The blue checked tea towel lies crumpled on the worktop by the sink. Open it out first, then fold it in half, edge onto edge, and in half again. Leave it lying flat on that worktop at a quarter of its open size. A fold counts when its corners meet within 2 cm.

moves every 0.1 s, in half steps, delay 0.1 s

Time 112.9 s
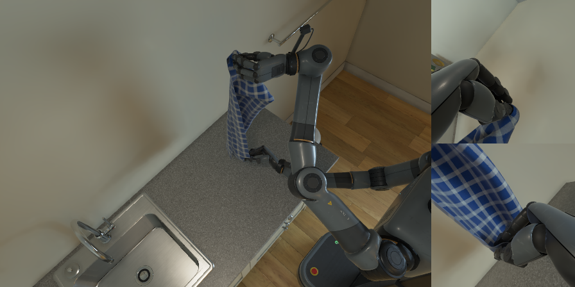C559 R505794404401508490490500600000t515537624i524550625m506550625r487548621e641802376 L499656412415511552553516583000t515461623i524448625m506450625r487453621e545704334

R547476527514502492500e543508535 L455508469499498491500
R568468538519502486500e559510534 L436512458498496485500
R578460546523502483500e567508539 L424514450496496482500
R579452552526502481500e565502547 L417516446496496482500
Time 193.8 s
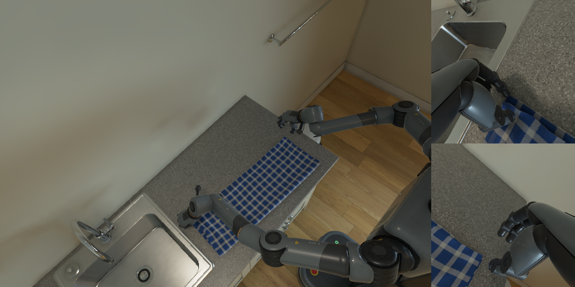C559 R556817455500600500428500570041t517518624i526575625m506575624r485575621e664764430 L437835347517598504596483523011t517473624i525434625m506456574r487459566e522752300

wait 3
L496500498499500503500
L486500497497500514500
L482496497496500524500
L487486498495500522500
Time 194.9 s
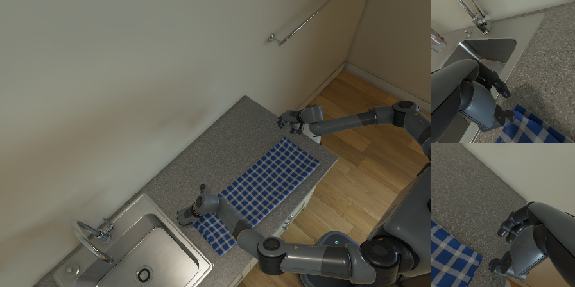C559 R556817455501600500428500570041t517518624i526575625m506575624r485575621e664764430 L436828346499600500598500522011t517473624i525435625m506456575r487460567e520746293

L548470494502528499500
L542480495501524497500
L531486497499518498500
L514494500499510498500
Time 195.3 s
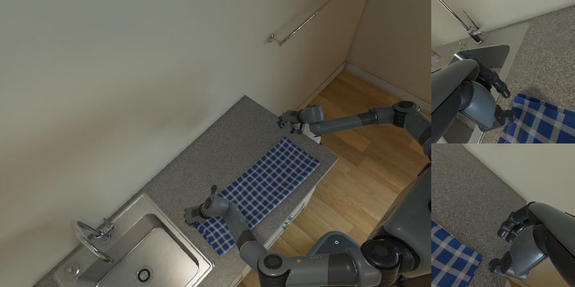C559 R556817455500600500428500570041t517518624i526575625m506575624r485575621e664764430 L445822345500600500600500505011t517473624i525435625m506456575r487460567e519737279

L503498501
hold
hold
L487520501501496494500
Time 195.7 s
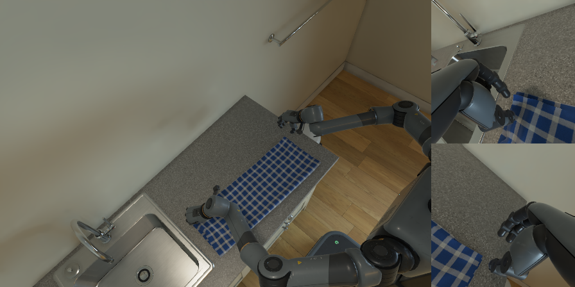C559 R556817455500600500428500570041t517518624i526575625m506575624r485575621e664764430 L446822346500600500600500502011t517473624i525435625m506456575r487460567e519736277

L474538504503492489500
L477542505501494490500
L483534503499496494500
L489528502
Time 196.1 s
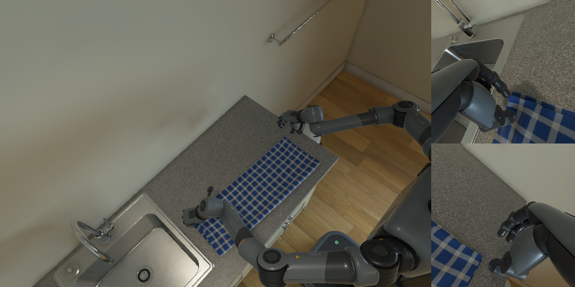C559 R556817455501600500428500570041t517518624i526575625m506575624r485575621e665764430 L442829346507600501600493506011t517473624i525435625m506456575r487460567e519741283

L494526499
L496526498
L494524499
L496516500
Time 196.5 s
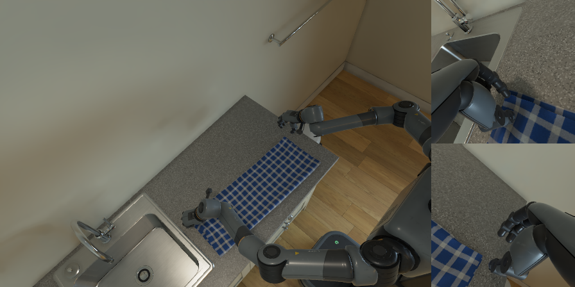C559 R556817455500600500428500570041t517518624i526575625m506575624r485575621e664764430 L441835346507600500600493506011t517473624i525435625m506456575r487460567e519745287

hold
L500500500
hold
hold
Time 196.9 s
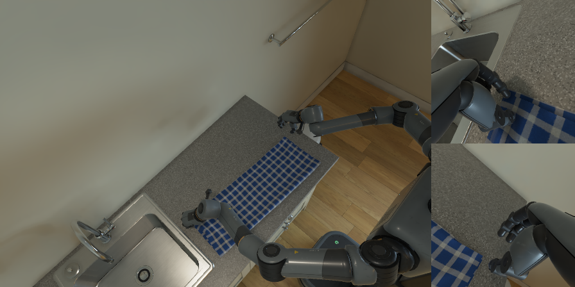C559 R556817455500600500428500570041t517518624i526575625m506575624r485575621e664764430 L440836346507600500600493506011t517473624i525435625m506456575r487460567e519747288

hold
L500482500e499482494
L502462499e496468486
L512450497500502504500
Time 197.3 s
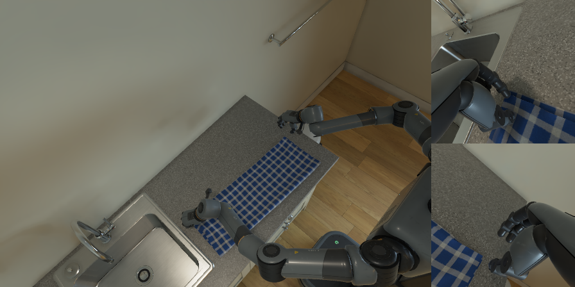C559 R556817455501600500428500570041t517518624i526575625m506575624r485575621e664764430 L440833346507600500600493506011t517473624i525435625m506456575r487460567e519746288

L526450496500506507500
L528452496501506509500
L527462497500506507500
L518480498500504504500
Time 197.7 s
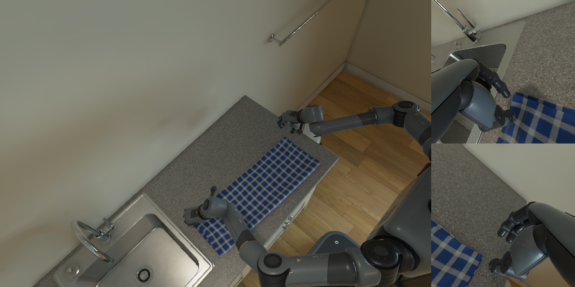C559 R556817455500600500428500570041t517518624i526575625m506575624r485575621e664764430 L445823345501600500600499503011t517473624i525435625m506456575r487460567e519738280

L507494500
hold
hold
hold
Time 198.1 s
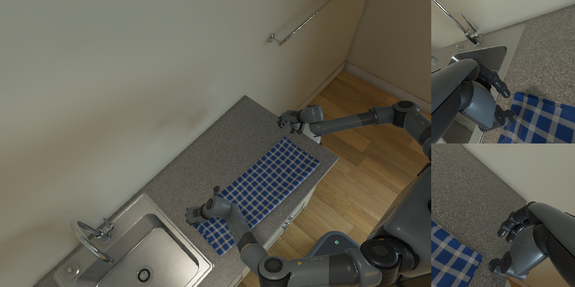C559 R556817455501600500428500570041t517518624i526575625m506575624r485575621e664764430 L446822345500600501600500502011t517473624i525435625m506456575r487460567e519736277

hold
Lt500504500i501494501m500500504r500500501
Lt499516502i502481502m500497520r500501513
Lt500529501i503468500m500476541r500487540
Lt501530499i503468497m500445543r497456551
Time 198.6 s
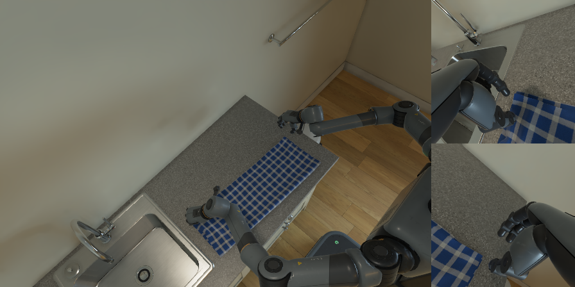C559 R556817455500600500428500570041t517518624i526575625m506575624r485575621e664764430 L447822345500600501600500502020t517478625i526427627m506457582r487461571e519736277

Lt501524496m500448527r495440538
Li501490497m500463507r496452513
Lm500483499r498474500
Li500499500r499488498
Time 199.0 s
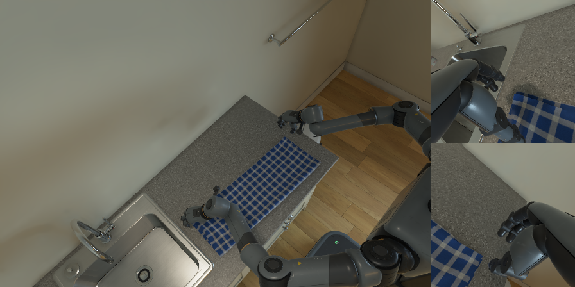C559 R556817455500600500428500570041t517518624i526575625m506575624r485575621e664764430 L446822345500600501600500501096t517511623i529395624m506401626r483405623e519736277

R499500498t500498500i500502500m500502500r500502500 L501500502500502500500t500498501i499508502m500503500r500500499
R499500491500496500500i500503500m500503500r500503500 L505498504500508500500t500492501i499514501m500511500r501509499
R497500480500490500500t500498500 L511498507500516500500t500489501i499514500m500512500r501510499
R496502472500484500500 L520498509500524500500t500487501i499511500m500512500r501511500
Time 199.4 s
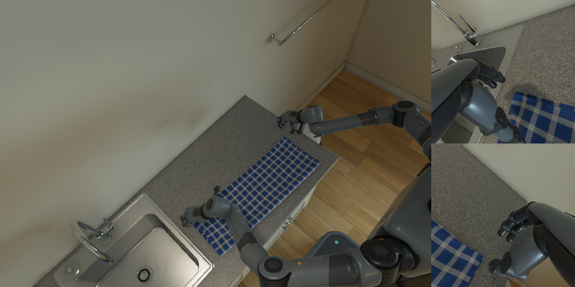C559 R556817454500600500428500569044t517517624i526577625m506577624r485577621e665764430 L447822346500600500600500499093t517510623i528403625m506400625r483400621e519736277

R495502465500482500500 L524498511500532500500i499511500m500512500r501512500
R495502461500480500500 L525496513500536500500i499512500m500512500r501512500
R493502459498478501500 L526496515500536500500t499496498i500505500m500511500r501511500e503484486
R493502462498478501500 L526498515500534500500t499491499i500504500m500505500r500505500
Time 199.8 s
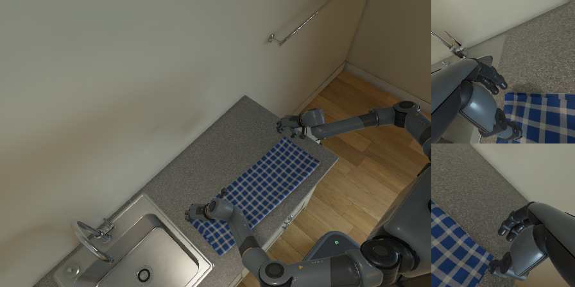C559 R555817447500600500419500559046t517516624i526578625m506578624r485578621e665765430 L451821349500600500597500477064t517497624i527418625m506415625r484415621e519734273

R493502462500478500500 L526498515500534500500t500489500m500503500r500503500
R495502461500478500500 L526498512500536500500t500497500i500504500m500502500
R492500460500480500500 L525496513502536499500t501488499i499509499m500505499
R492502460500480500500 L526496515502536499500t500497500i500500501m500501500r500501500
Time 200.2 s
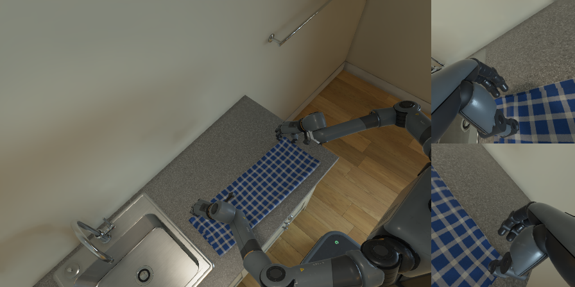C559 R553818439500600500410500544046t517516624i526578625m506578624r485578621e666764430 L457821352500600500587500451049t517488624i526422625m506422625r485421621e520732270

R493502459500478500500 L526498515500536500500t500492500i500502500m500501500
R493502459500478500500 L526498515500536500500t500502500i500496500m500498500
R495502461499478498500 L526498515500534500500
R495502461497478499500 L524496516500534500500
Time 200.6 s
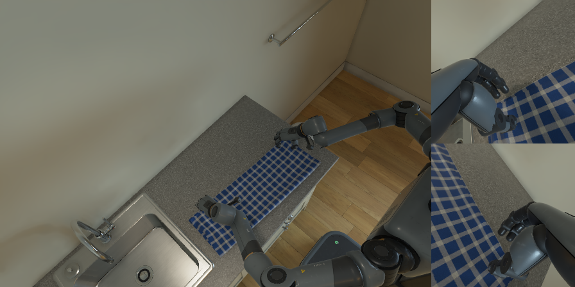C559 R552818430500600501404500529046t517516624i526578625m506578624r485578621e665764430 L462820355500600500571500430040t517481623i526425625m506423624r485422621e520730269

R493502462498480501500 L526498515499536498500
R490502461500480500500 L525498517500536500500e498478523
R490502461500478500500 L522498517500536500500
R492502460500478500500 L522498517500536500500
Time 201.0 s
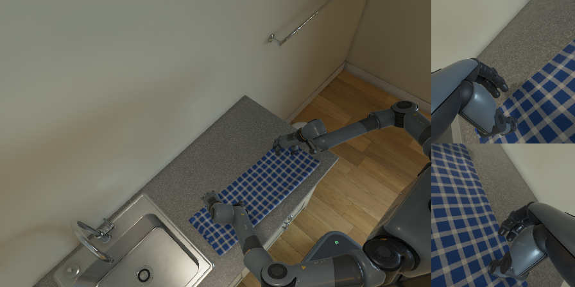C559 R550819421500600500401500514046t517516624i526578625m506578624r485578621e663764430 L468820359500600500550500413045t517484623i526422625m506422624r485422621e520726272

R490502461500478500500 L523500518500536500500
R487502456500478500500e482492502 L528502523498536501500
R484502451500478500500 L531500528498536501500
R482502448498478501500 L530500533499536498500
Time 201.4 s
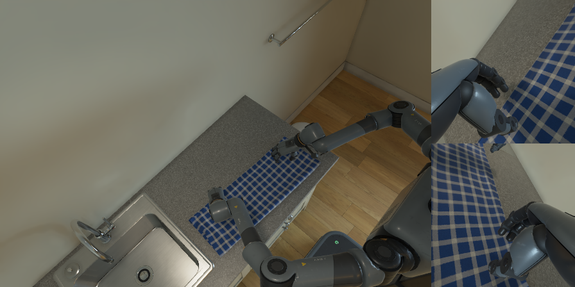C559 R548819413500600500400500497046t517516624i526578625m506578624r485578621e660764430 L473820363500600500525500403045t517484623i526422625m506422624r485422621e519727275

R482504448498478501500 L531502535499536498500
R480504449500476500500 L529502536500536500500
R480504449500476500500 L527502535500536500500
R479504447500478500500 L528504537500536500500e499524536
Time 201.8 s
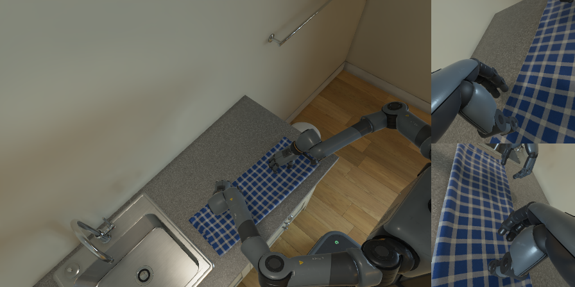C559 R543820401500600500402500480046t517516624i526578625m506578624r485578621e654764429 L479820371500600500498500400045t517484623i526422625m506422624r485422621e518733279

R479504447500478500500 L528504537500536500500e500524542
R478502450500478500500 L527502540500536500500e502526546
R478504450500478500500 L526504538500536500500e505524549
R480504449500476500500 L525506536500534500500e507524552
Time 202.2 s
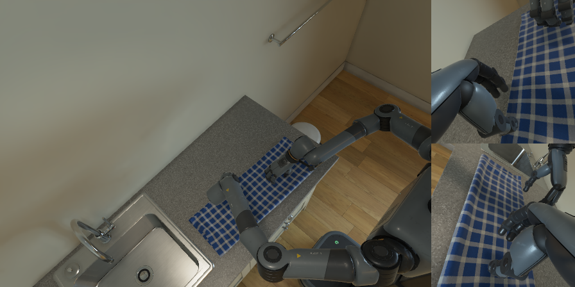C559 R539821390500600500407500463046t517516624i526578625m506578624r485578621e646764426 L485821379500600500471500404045t517484623i526422625m506422624r485422621e518739288

R479502447498476501500 L526502538500534500500e511518555
R477502448498478501500 L528504537500536500500
R479506447500478500500 L527504540500536500500
R479504452500478500500 L526504538500534500500
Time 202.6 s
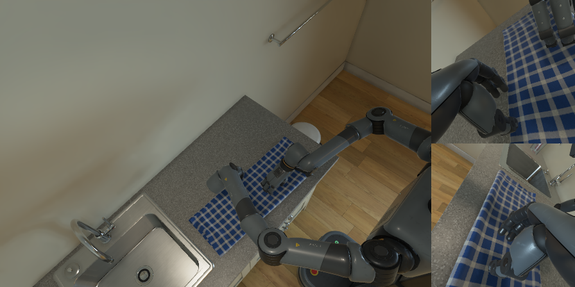C559 R534822378500600500415500448046t517516624i526578625m506578624r485578621e637764423 L491822387500600500446500416045t517484623i526422625m506422624r485422621e520743300

R480502453500480500500 L524502535500532500500
R485502465500484500500 L519502526500524500500
R490500473500488500500 L513500518501518502500
R496500486 L508500509
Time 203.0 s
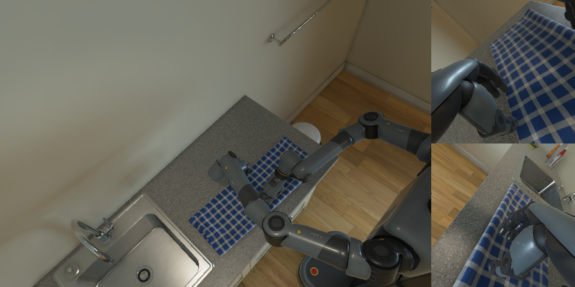C559 R530823368500600500424500435046t517516624i526578625m506578624r485578621e629764418 L495823395501600500428501430045t517484623i526422625m506422624r485422621e526747314

hold
hold
R499520498 L511520503
R498542497 L523542507
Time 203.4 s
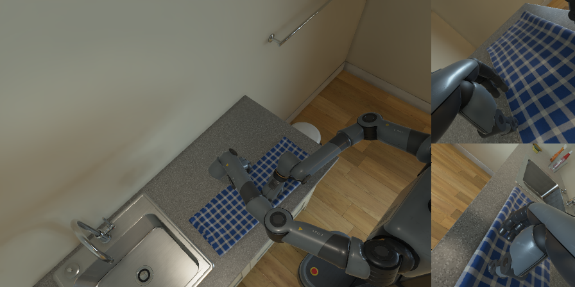C559 R529823367500600500425500434046t517516624i526578625m506578624r485578621e628764417 L496823396500600501425500433045t517484623i526422625m506422624r485422621e527748317

R500550496 L523550507
R501546497 L515546505
R502542499e499512491 L508542502
R502538499 L506538501
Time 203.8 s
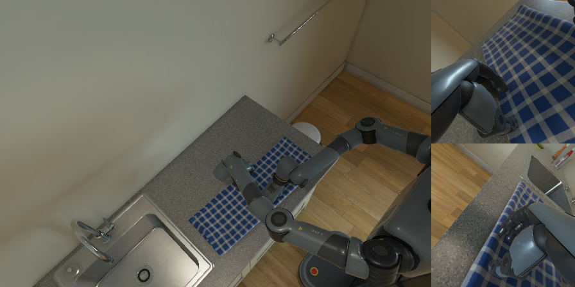C559 R529833366501600500425501434046t517516624i526578625m506578624r485578621e628768414 L500832397500600501426500433045t517484623i526422625m506422624r485422621e529753318

R500522500 L501524502
hold
hold
Lt499500501m500499501
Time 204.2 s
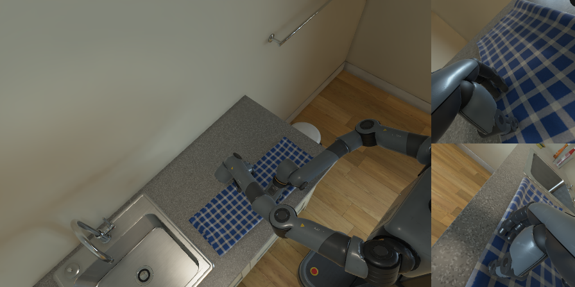C559 R529837366500600500425500434046t517516624i526578624m506578624r485578621e627769413 L501837397500600501426500433046t517484623i526423625m506422624r485422621e532756322

Rm500500501
Li500499500
hold
Rt500505500i500497500m500496500r500496500 Lt500496500i500504500m500504500r500504500
Ri500495500m500495500r500495500 Lt500495499m500505500r500505500
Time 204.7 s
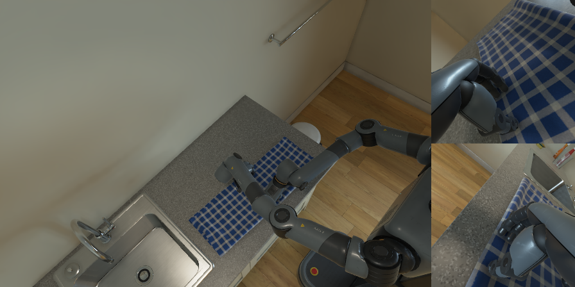C559 R529837366500600500425500434046t517515624i526578624m506578625r485578621e627769413 L501837398500600501426500433046t517484624i526422625m506422625r485422621e532756322

Rt500505500m500495500r500495500 Lt500494499i500505500m500505500r500505500
Rt500505500i500496500m500495500r500495500 Li500505500m500505500r500505500
Rt500505500i500496500m500495500r500495500 Lt500496500m500505500r500505500
Rt500505500i500496500m500495500r500495500 Li500504500m500505500r500505500
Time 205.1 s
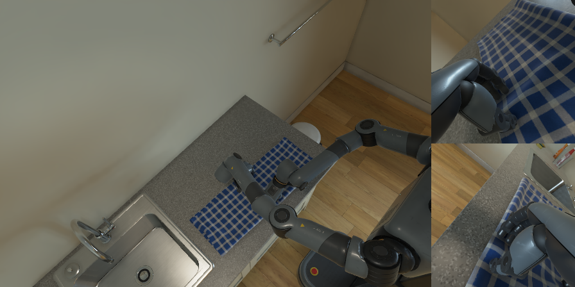C559 R529837366500600500425500434036t517520624i526573624m506572625r485572621e627769413 L501837398500600501426500433036t517480623i526428625m506428624r485428621e532756322

Rt500505500i500496500m500495500r500495500 L499504498t500497500i500504500m500505500r500505500
Rt500506500i500496500m500495500r500495500 Lt500496500i500504500m500505500r500505500
Rt500506500i500496500m500495500r500495500 Lt500496500i500504500m500505500r500505500
Rt500506499i500496500m500495500r500495500 Lt500496500i500504500m500505500r500505500
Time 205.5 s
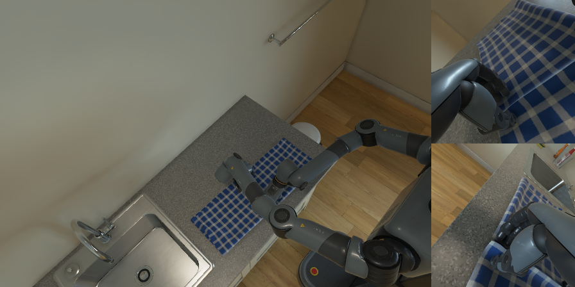C559 R529837366500600500425500434026t516525624i525568624m506566625r486566621e627769413 L501837398500600501426500433027t517477623i525433625m506434624r486434621e532756322

Rt501506499i500496500m500495500r500495500 Lt500495500i500504500m500505500r500505500
Rt501506500i500496500m500495500r500495500 Lt500495500i500505500m500505500r500505500
Ri500496500m500495500r500495500 Lt500495500i500505500m500505500r500505500
Rt500504500i500496500m500495500r500495500 Lt500495500i500505500m500505500r500505500
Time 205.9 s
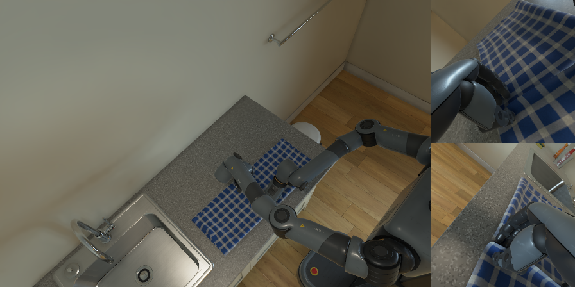C559 R529837366500600500425500434014t517531624i525563625m506560625r486559621e627769413 L501837398500600501426500433018t517473624i525437625m506439625r486440621e532756322

Rt500506500i500495500m500495500r500495500 Lt500494500i499505500m500505500r500506500
Rt500506500i500495500m500494500r500495500 Lt500494500i499505500m500506500r501506500
Rt500507499i500495500m500494499r500495500 Lt500493500i499506500m500506500r501506500
Rt500508499i500495500m500493499r500495500 Lt501493499i499506499m500502499r500505500
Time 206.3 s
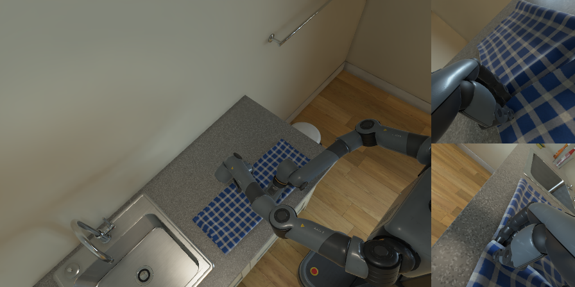C559 R529837366500600500425500434006t516534625i524557625m506556625r487553621e627769413 L501837398500600501426500433009t516469624i524443625m506443625r487447621e532755322

Rt500508499i499494500m500498499r500496500 Lt501492499i499507499
Rt501503499i499493499m500500499 Lt501494499m500502499
Rt501507498m500497499 Lt502482494i499509496m500507498
Rt502521493i499489495m500493497 Lt504470488i499516492m500511496
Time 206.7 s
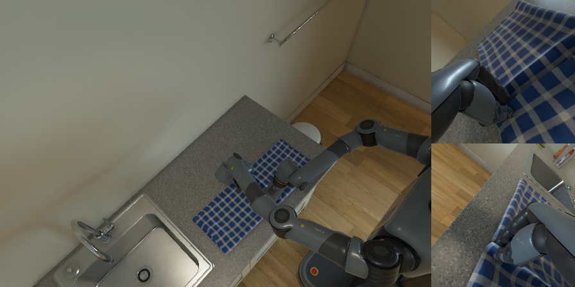C559 R529837366500600500425500434002t516535625i524554626m506553625r487549622e627769413 L501837397500600501426500433005t516467625i524447626m506444625r487452622e532755321

Rt504533487i499484492m500490496 Lt506463483i498520490m500512495
Rt506540481i498480490m500489494
hold
hold
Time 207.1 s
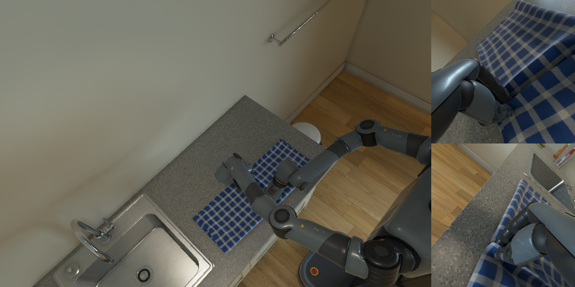C559 R529837366500600500425500434000t516538625i524553625m506552625r487550622e627769413 L501837397500600501426500433000t516464624i524447625m506447625r487452622e532755321

Li498521490
hold
R501502502 L501504502
R506480506 L506482506e486482490
R514452510 L512452509
R521422515 L519420512t506464483i498521490m500512494
R529404517 L526400515
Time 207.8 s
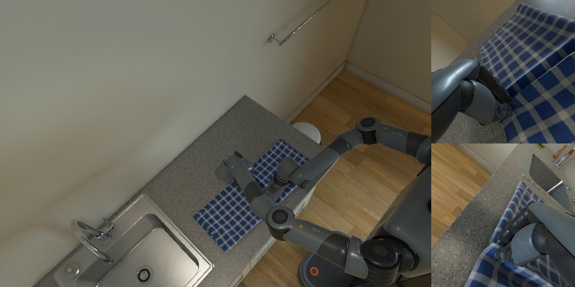C559 R530832367500600500425500434000t516538624i524553625m506553625r487550622e629767416 L502833399500600501426500433000t516464624i524448625m506447625r487452621e529752318

R533398519 L532396518e479440478
R538400523 L537400522
R542406530499498498500e540450538 L541404528
R550414535 L546412533499498498500
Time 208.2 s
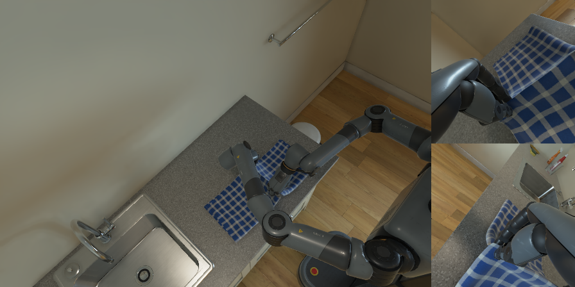C559 R537811371500600500425500434000t516538624i524553625m506553625r487550622e636759424 L509811403500600501426500433000t516464624i524448625m506447625r487452621e524739312

R555416539499496498500 L553416535
R561420542 L558420537500498500500
R564422542 L560420540500498500500e510460520
R564422542501496497500 L560422540500496500500e513454525
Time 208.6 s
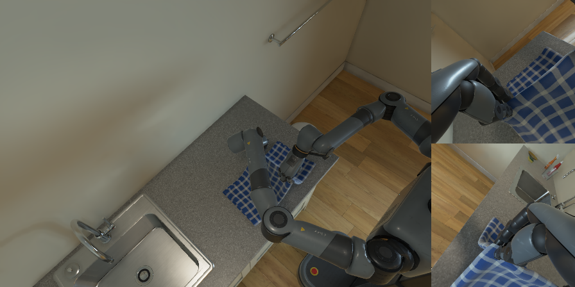C559 R548792380500600500427500432000t516538624i524553625m506553625r487550622e647749432 L519792411500600500427500432000t516464624i524448625m506447625r487452621e524731313

R562422544 L560422540
R561422545499496498500r501493496 L560422540500498500500
R562424544 L559424541500498500500
R562422544499498498500 L558424540500496500500
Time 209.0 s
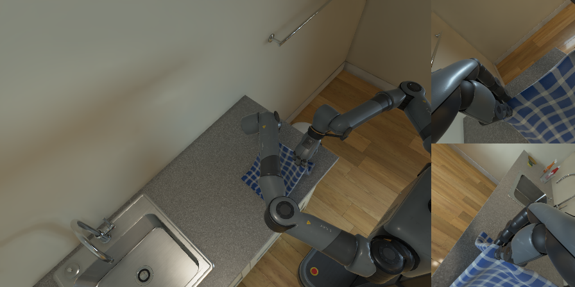C559 R562775389500600500428500430000t516538624i524553625m506553625r487549622e661741436 L532775420500600500428500431000t516464624i524448625m506447625r487452621e527722319

R561424545501496497500r500496498e558458499 L559424538e529462531
R559428541e553460495 L557426538500498500500e534462535
R546440533499498498500e543470494 L545440531500498500500e531470530
R534456524 L532458520
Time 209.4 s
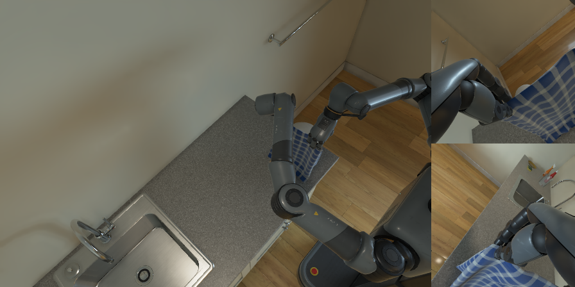C559 R574761398500600500430500429000t516538624i524553625m506553625r487548621e675732436 L543760428500600500429500429000t516464624i524448625m506447625r487452621e533714326

R516476514 L516476511
hold
hold
hold
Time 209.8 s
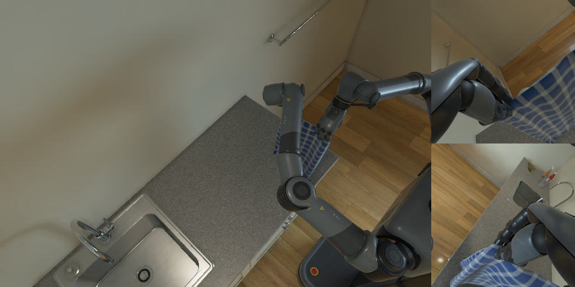C559 R581753402500600500430500429000t515537625i524553625m506553625r487547620e679729435 L550752432500600500430500429000t516464624i524448625m506447625r487452621e537711329

hold
Rm500488494
hold
hold
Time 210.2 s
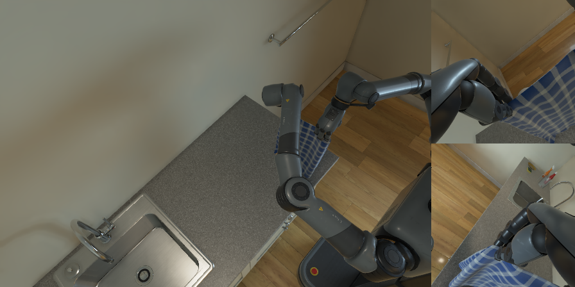C559 R580753402501600500430500429000t514536625i524551625m506552625r487547620e679729435 L549753432500600500430500429000t516464624i524448625m506447625r487452621e537711329

hold
hold
hold
hold
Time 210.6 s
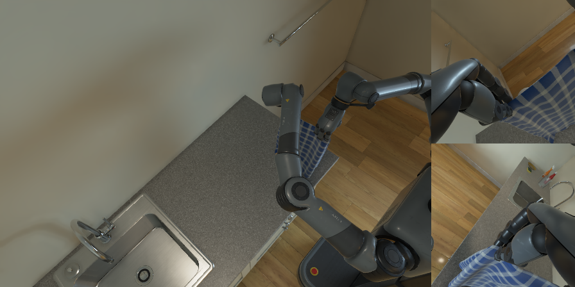C559 R580753402501600500430500429000t515536625i524551625m506552625r487547620e678729435 L549753432500600500430500429000t516464624i524448625m506447625r487452621e537711329

hold
hold
hold
hold
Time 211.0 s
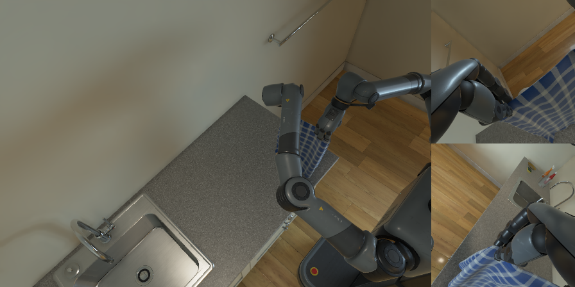C559 R580753402501600500430500429000t515536625i524551625m506552625r487547620e678729435 L549753432500600500430500429000t516464624i524448625m506447625r487452621e537711329

hold
hold
hold
hold
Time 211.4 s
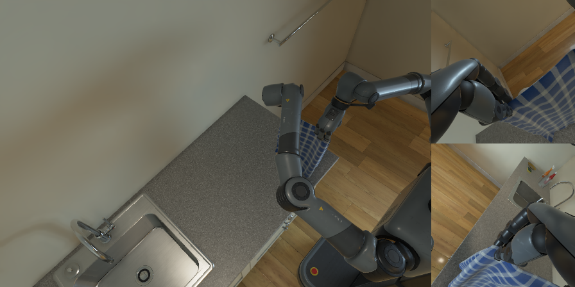C559 R580753402501600500430500429000t515536625i524552625m506552625r487547620e678729435 L549753432500600500430500429000t516464624i524448625m506447625r487452621e537711329

hold
hold
hold
hold
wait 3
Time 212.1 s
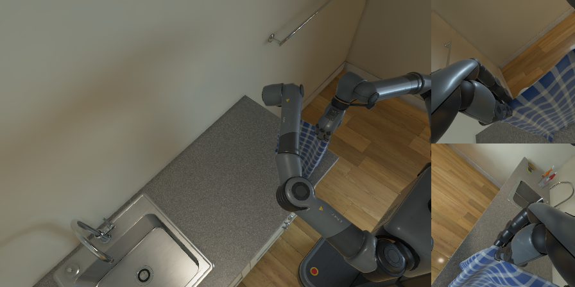C559 R580753402501600500430500429000t515536625i524551625m506552625r487546620e679729435 L549753432500600500430500429000t516464624i524448625m506447625r487452621e537711329

hold
hold
hold
hold
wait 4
